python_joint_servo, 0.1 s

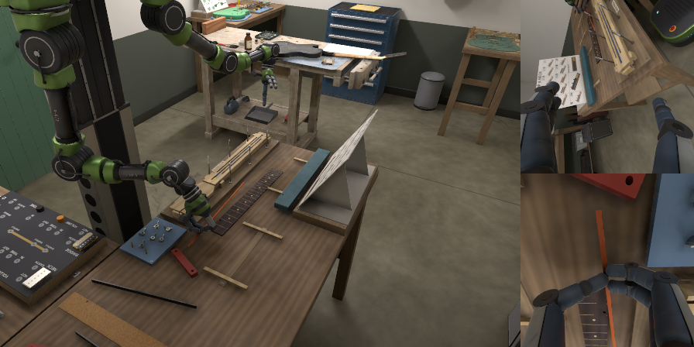R joints -20 -13 109 -13 -56 -161, 437 -114 889, 2 0 -100, -100 -6 -2, 0, tips 0 -7 129, 12 7 131, -12 7 131. L joints 80 46 46 7 -112 -127, 262 714 1049, 47 -71 -52, -47 30 -83, 126, tips 0 75 145, 12 -74 147, -12 -74 147. Torso joints 744. Base. Camera 1050 -846 1787, -38 73 -57, 88 48 2
right.servo_j([-0.341, -0.226, 1.904, -0.219, -0.984, -2.806])
right.gripper.move(0.000)
right.move_thumb(0.000, -0.007, 0.129)
right.move_index(0.012, 0.007, 0.131)
right.move_middle(-0.012, 0.007, 0.131)
left.servo_j([1.398, 0.803, 0.800, 0.124, -1.948, -2.210])
left.gripper.move(0.126)
left.move_thumb(0.000, 0.075, 0.145)
left.move_index(0.012, -0.074, 0.147)
left.move_middle(-0.012, -0.074, 0.147)
torso.move(0.744)
base.move(0.000, 0.000, 0.000)

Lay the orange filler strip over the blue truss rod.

right.servo_j([-0.341, -0.225, 1.920, -0.216, -1.001, -2.810])
right.move_thumb(0.000, -0.005, 0.127)
right.move_index(0.012, 0.004, 0.129)
right.move_middle(-0.012, 0.004, 0.129)
